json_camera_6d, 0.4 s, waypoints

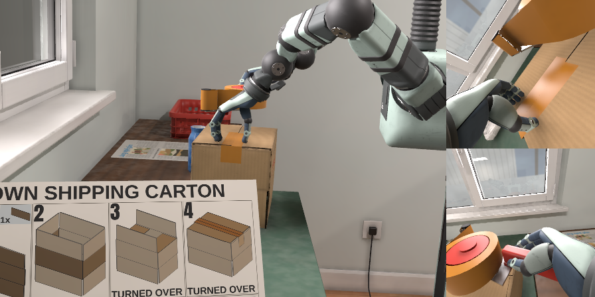R 68 -152 1772, -36 71 -60, -91 -13 39, 15, tips 13 24 105, 18 52 105, 3 52 105, -11 52 102. L 21 -27 1550, -4 97 22, 97 9 -21, 47, tips 13 -10 105, 18 -70 105, 3 -69 105, -10 -71 102. Base. Camera 1274, 4 -98 -22
{"right": {"position": [0.068, -0.152, 1.772], "rotation": [-0.198, -0.689, -0.698, -0.913, -0.129, 0.386], "gripper": 0.015, "thumb": [0.013, 0.024, 0.105], "index": [0.018, 0.052, 0.105], "middle": [0.003, 0.052, 0.105], "ring": [-0.011, 0.052, 0.102]}, "left": {"position": [0.021, -0.027, 1.550], "rotation": [0.221, -0.203, 0.954, 0.974, 0.090, -0.207], "gripper": 0.047, "thumb": [0.013, -0.010, 0.105], "index": [0.018, -0.070, 0.105], "middle": [0.003, -0.069, 0.105], "ring": [-0.010, -0.071, 0.102]}, "base": [0.000, 0.000, 0.000]}

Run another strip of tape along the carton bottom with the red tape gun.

{"right": {"position": [0.068, -0.156, 1.771], "rotation": [-0.196, -0.701, -0.686, -0.914, -0.123, 0.387], "gripper": 0.000, "thumb": [0.019, 0.066, 0.080], "index": [0.016, 0.026, 0.092], "middle": [0.004, 0.040, 0.100], "ring": [-0.010, 0.045, 0.100]}, "left": {"position": [0.022, -0.023, 1.550], "rotation": [0.222, -0.202, 0.954, 0.974, 0.089, -0.208], "gripper": 0.048, "thumb": [0.013, -0.009, 0.105], "index": [0.018, -0.070, 0.105], "middle": [0.003, -0.070, 0.105], "ring": [-0.010, -0.071, 0.102]}, "base": [0.000, 0.000, 0.000]}
